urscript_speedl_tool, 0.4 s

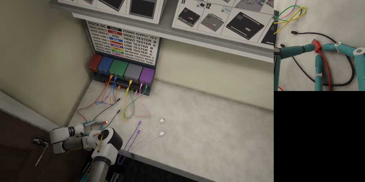R -244 1083 303, 69 62 39, -54 79 -30, 18, tips 0 -17 200, 13 7 199, -14 7 199. Base. Camera 1097, 1 88 47, 100 -1 0

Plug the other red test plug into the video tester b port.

speedl(in_tool([-0.011, -0.003, 0.011, 0.00, 0.21, 0.17]), a=5)
rq_move(221)
set_thumb([0.000, 0.000, 0.000])
set_index([0.002, 0.002, -0.001])
set_middle([0.000, 0.003, 0.001])
set_base([0.000, 0.000, 0.000])
